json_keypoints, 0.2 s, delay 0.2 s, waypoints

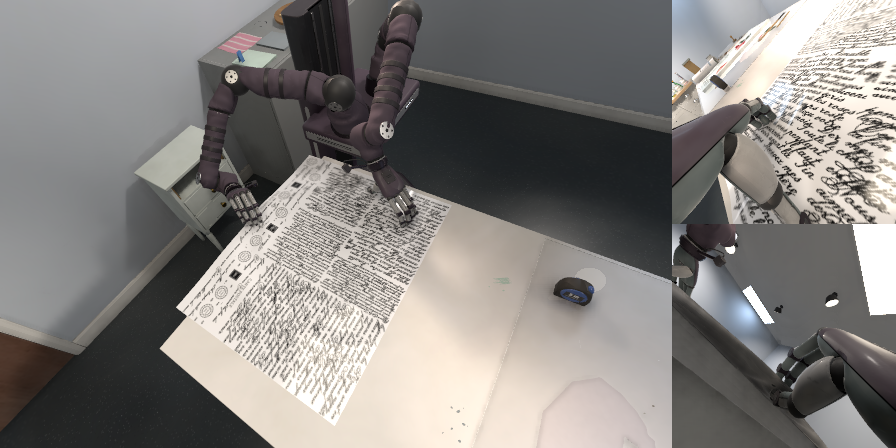R 11 -670 918, 82 -42 -39, 43 0 90, 0, tips 15 34 140, 21 49 141, 4 45 141, -12 44 136, -27 46 121. L 354 -421 893, 2 -1 -100, -91 42 -2, 114, tips 15 48 120, 21 -133 123, 4 -133 123, -12 -134 119, -31 -134 100. Camera 664 -994 1754, -40 42 -81, 83 54 -13
{"right": {"points": [-86.9, -619.1, 965.2, 7.1, -669.7, 909.4, 15.7, -669.7, 927.4], "thumb": [14.6, 33.8, 140.4], "index": [21.2, 49.3, 140.9], "middle": [4.1, 45.1, 141.4], "ring": [-12.3, 44.3, 136.1], "little": [-27.4, 46.2, 121.1]}, "left": {"points": [352.1, -420.2, 1013.3, 293.3, -392.5, 892.2, 414.8, -449.4, 894.5], "thumb": [15.3, 48.2, 120.0], "index": [21.1, -133.2, 123.2], "middle": [4.3, -133.5, 123.0], "ring": [-12.3, -134.1, 119.0], "little": [-31.3, -133.6, 100.1]}}

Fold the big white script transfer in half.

{"right": {"points": [-67.6, -619.5, 1012.8, 12.7, -670.2, 938.8, 24.9, -670.2, 954.7], "thumb": [15.4, 42.8, 138.4], "index": [21.0, 43.5, 139.8], "middle": [4.1, 40.1, 139.8], "ring": [-12.2, 42.6, 136.0], "little": [-27.3, 44.5, 121.0]}, "left": {"points": [350.9, -419.9, 1010.1, 291.9, -392.1, 889.0, 413.4, -449.1, 891.1], "thumb": [15.7, 47.3, 121.7], "index": [21.1, -133.3, 123.1], "middle": [4.7, -131.1, 124.8], "ring": [-12.3, -133.8, 118.3], "little": [-31.4, -133.8, 99.9]}}
